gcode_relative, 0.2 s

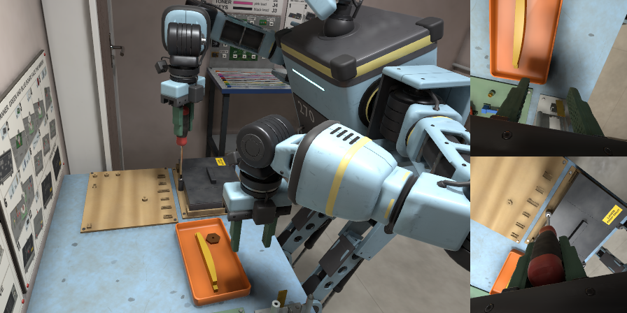R 465 -13 1040, 0 3 -100, -72 -69 -2, 29. L 394 317 959, 0 0 -100, -100 2 0, 51. Base. Camera 599 758 1399, -30 -82 -48, -95 29 9

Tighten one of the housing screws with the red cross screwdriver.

T1 G91 G1 X0.9 Y1.2 Z-1.1 A0.1 B0.2 C-15.6 S0.1
